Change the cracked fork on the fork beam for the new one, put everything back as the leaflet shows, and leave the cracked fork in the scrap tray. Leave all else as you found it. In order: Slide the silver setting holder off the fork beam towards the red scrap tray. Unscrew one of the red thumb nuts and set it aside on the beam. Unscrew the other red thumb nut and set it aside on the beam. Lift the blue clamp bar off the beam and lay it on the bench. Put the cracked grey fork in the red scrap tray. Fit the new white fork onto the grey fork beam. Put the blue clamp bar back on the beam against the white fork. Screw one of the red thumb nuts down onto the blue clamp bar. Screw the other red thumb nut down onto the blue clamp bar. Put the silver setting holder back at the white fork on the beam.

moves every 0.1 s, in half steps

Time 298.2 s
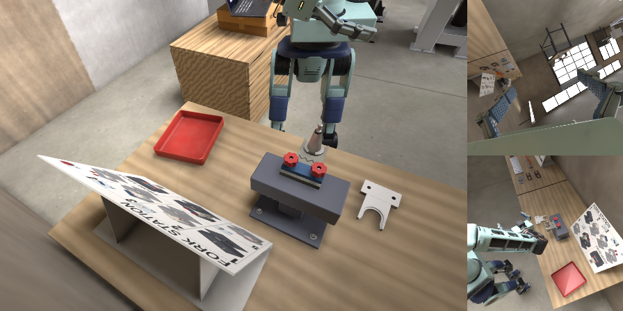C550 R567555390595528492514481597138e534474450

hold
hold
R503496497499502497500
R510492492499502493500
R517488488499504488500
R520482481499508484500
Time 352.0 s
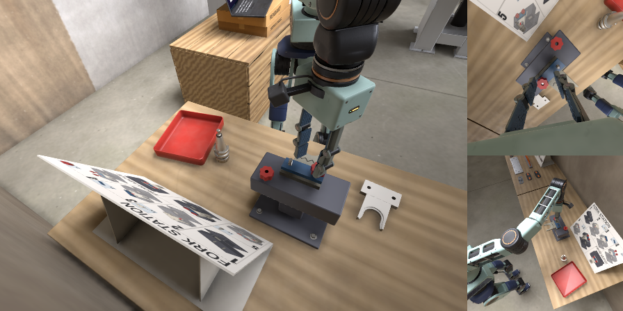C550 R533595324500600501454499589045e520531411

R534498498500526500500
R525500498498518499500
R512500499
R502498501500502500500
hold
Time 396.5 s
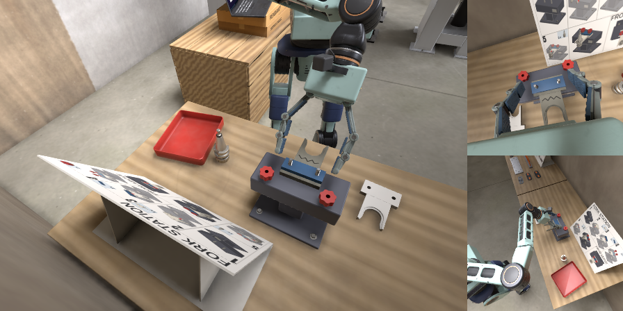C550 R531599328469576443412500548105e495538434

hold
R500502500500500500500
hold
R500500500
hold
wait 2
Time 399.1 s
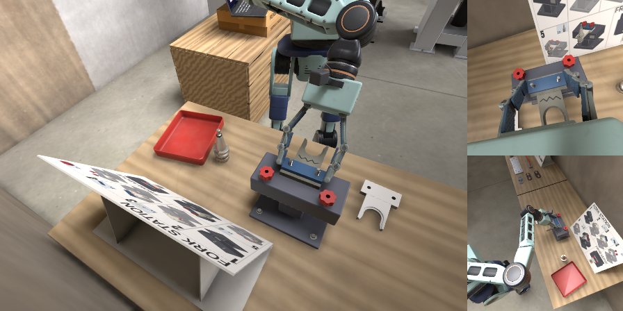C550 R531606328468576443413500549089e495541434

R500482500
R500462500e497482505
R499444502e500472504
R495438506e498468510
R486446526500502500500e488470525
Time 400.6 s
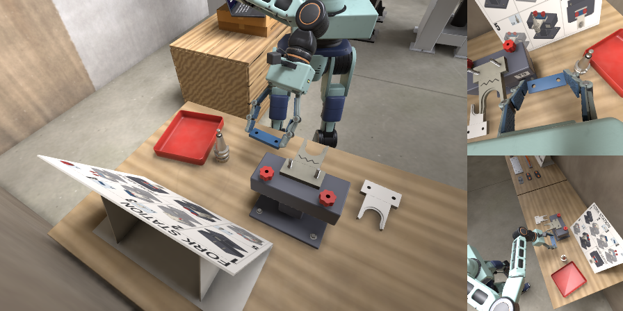C550 R514613360462576447419500558089e482546461

R513606495502506501500e513568466
R508594497e511566481
R504582500501500498500e508550493
R502556501e505532498
R502532501
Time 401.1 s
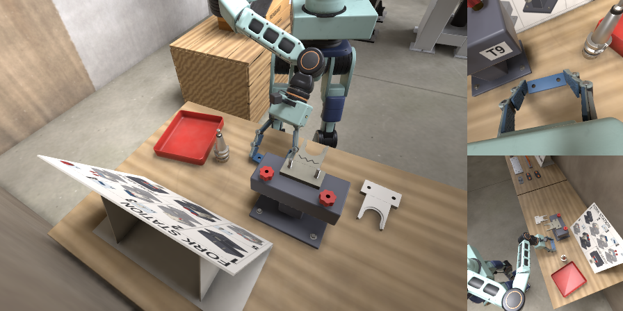C550 R516639359460576449421499561089e485561456

R502514501
hold
hold
R500504500500500500514
hold
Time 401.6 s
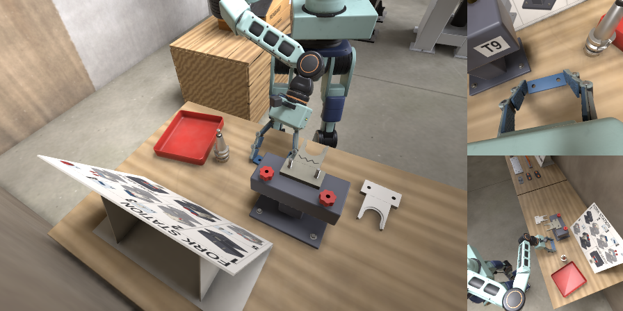C550 R516641359460576449421500561091e485562456

R498502499
hold
hold
hold
R500480500
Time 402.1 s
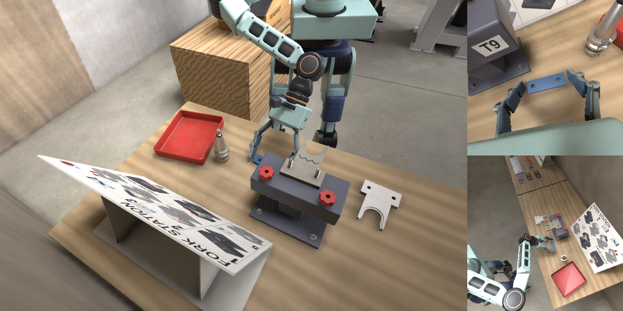C550 R516641359460576449421500561103e485562456

R500458500500500500473e497478501
R499434506e491462511
R500416513500498500500e491448516
R500404520500496500500e487438529
R500402524500494500500
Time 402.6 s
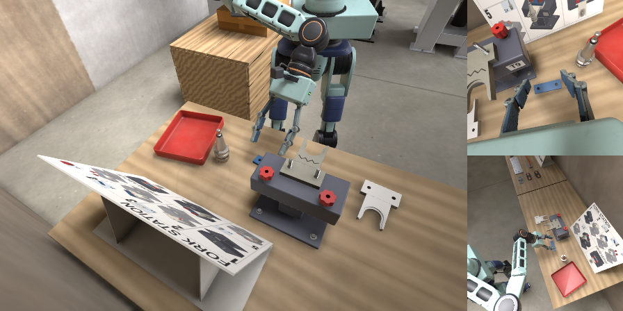C550 R516623362461576448420500559076e483550460

R505402518500494500500e494442528
R514404504502492501500e501448512
R530422472502492501500e509456476
R546442442500492500500e522466438
R557466423500492500500e529484417
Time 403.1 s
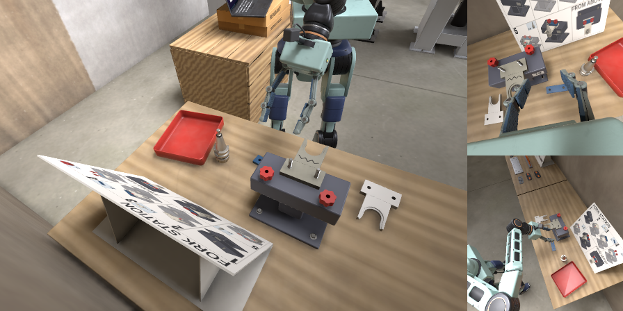C550 R522600358465576446416500554076e484537458

R557482418500492500500e536494413
R557490418498494499500e538500416
R553496423497494501500e540506424
R536512446
R516526474498498499500
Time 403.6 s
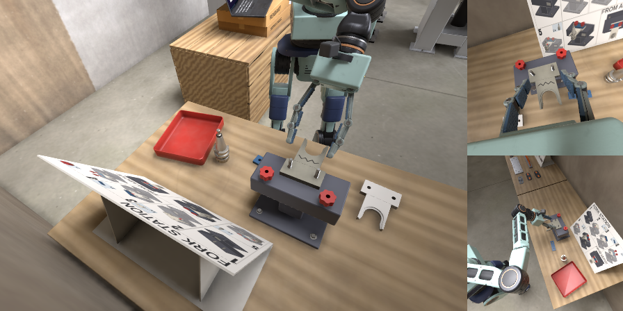C550 R536599338467576444413499549076e493537437

R505522494
hold
hold
hold
hold
hold
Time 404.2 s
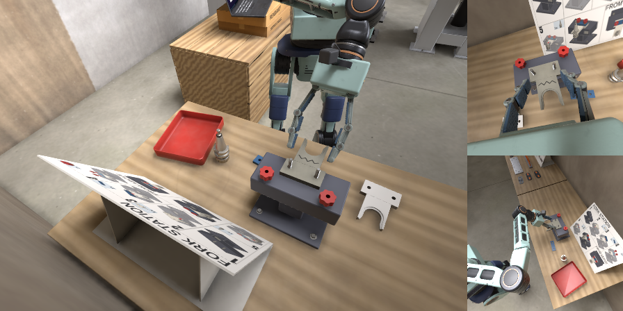C550 R536601337468576443413500549076e494538437

hold
R500512500
R498526499
R499530497e498520499
R501526498e498522499
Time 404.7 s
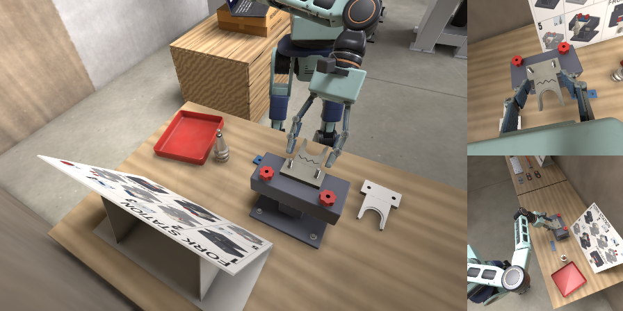C550 R536606337468576443413500549076e494541436

R500518500
hold
hold
R502500501500498500472
hold
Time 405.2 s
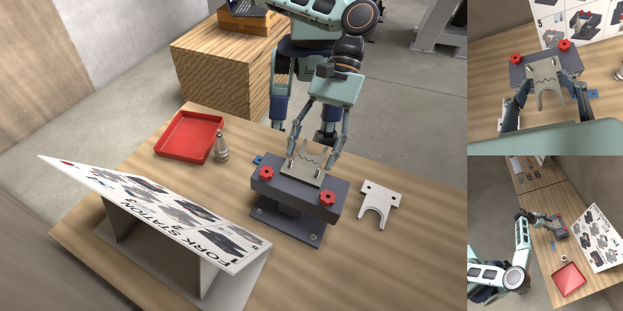C550 R536608337469576443412500548074e494542436

hold
hold
hold
hold
hold
hold
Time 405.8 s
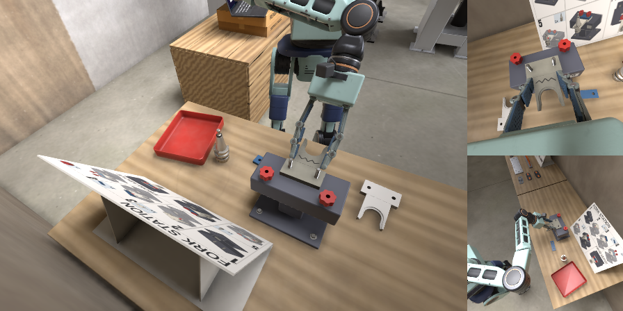C550 R536608337469576443412500548057e493542436

R498480499
R500460500
R499444502e500472504
R499440502e499474506
R497436503500502500500e502466505
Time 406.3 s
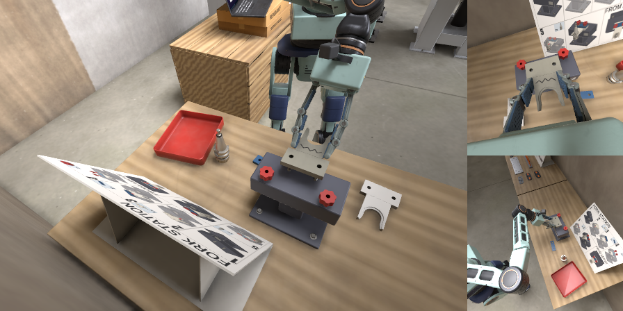C550 R536599337469576443412500548057e493537437

R488436508500506500500e500466509
R465444524500514500500e492470523
R437458541499520502500e481476542
R419474553499526502500e477482551
R412486558500530500500e475490555
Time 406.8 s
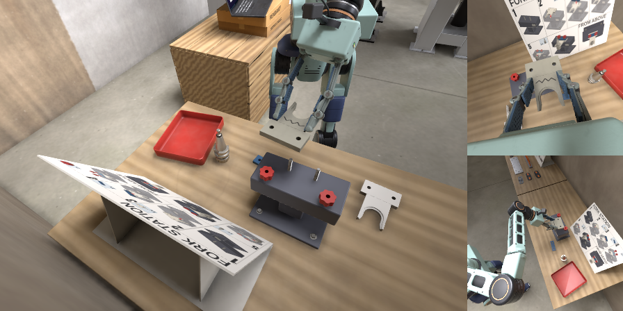C550 R524585345461576448420500560057e490529446

R409492559500534500500e478490554
R408498561500534500500e481494551
R408510561502534501500e482500549
R409520559502534501500e484506545
R412534558500534500500e486514540
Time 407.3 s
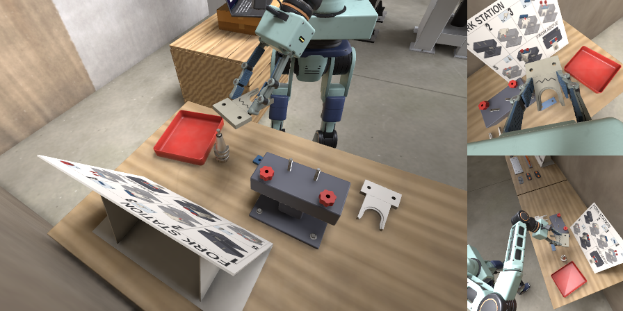C550 R501585360448576461440500580057e485529460

R417544556500534500500e486522535
R423556553501534503500e488526525
R429564549501532503500e491528520
R430572547500532500500e492536518
R433572546500532500500e492540518
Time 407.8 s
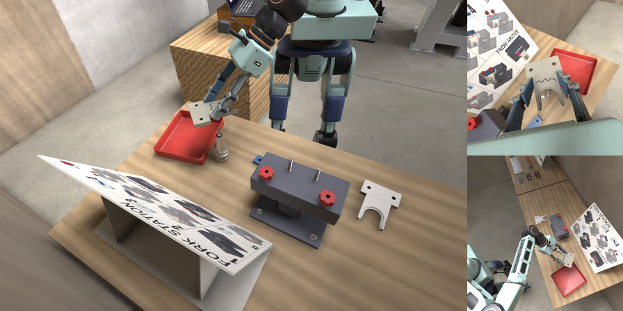C550 R478601376438576481470500595057e482537468

R433574544500532500500e493540515
R436574543500530500500e495542511
R433572544500530500500e495544511
R438570544500528500500
R451556535500522500500
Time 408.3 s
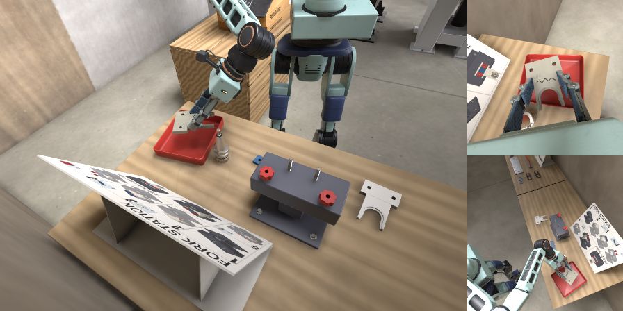C550 R461622388435576500498499600057e480548471

R468538523499516502500
R484518510
R497504503500502500500
R502498501
hold
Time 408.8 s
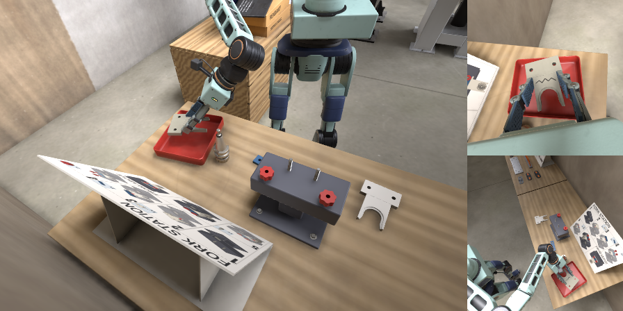C550 R456627391435576504506499600057e480550471

hold
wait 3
R500516500e501514498
R501534498e502526496
R499550497e503532493
R499552497e504528491
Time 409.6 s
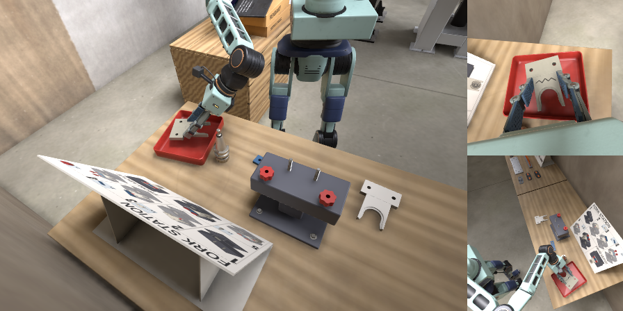C550 R456633391435576504506499600057e481555470

R502542501500500500500e503520493
R502526501e503514495
R502512501
R500504500
hold
hold
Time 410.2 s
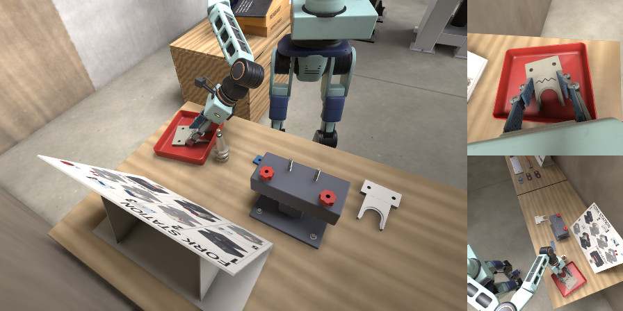C550 R456640391435576504506499600057e481558469

R500502500500500500514
hold
hold
hold
hold
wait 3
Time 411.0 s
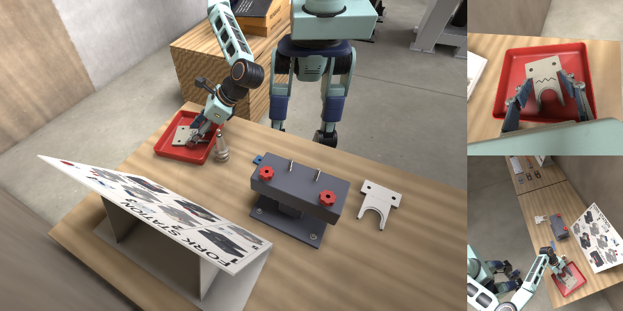C550 R456640391435576504506499600072e481558469

R500478500
R500454500
R501424498e496464509
R503404497500502500500e496456509
R516396494499508497500e500452491
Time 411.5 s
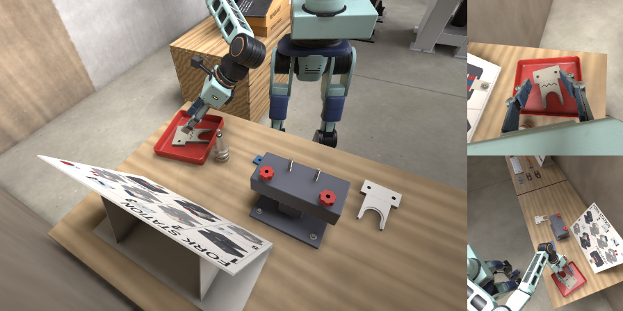C550 R457622391435576505507500600072e480551471

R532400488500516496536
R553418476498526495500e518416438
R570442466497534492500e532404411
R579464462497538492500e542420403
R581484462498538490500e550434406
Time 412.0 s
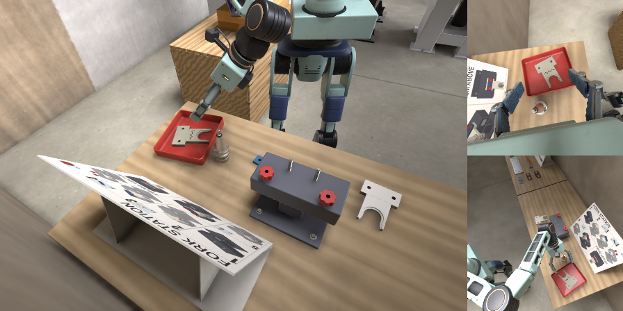C550 R472605384442580518530501595108e486531454

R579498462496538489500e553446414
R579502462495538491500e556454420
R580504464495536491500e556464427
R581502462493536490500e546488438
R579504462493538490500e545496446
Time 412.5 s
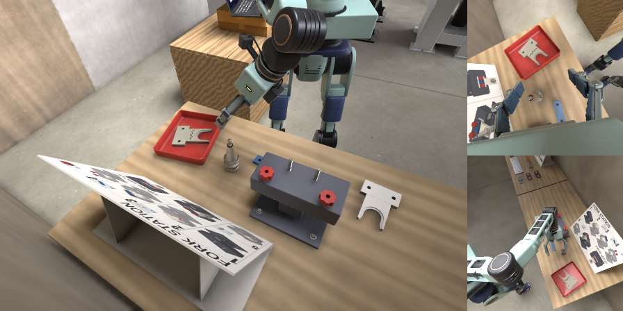C550 R496605373459585534565501576108e500520433

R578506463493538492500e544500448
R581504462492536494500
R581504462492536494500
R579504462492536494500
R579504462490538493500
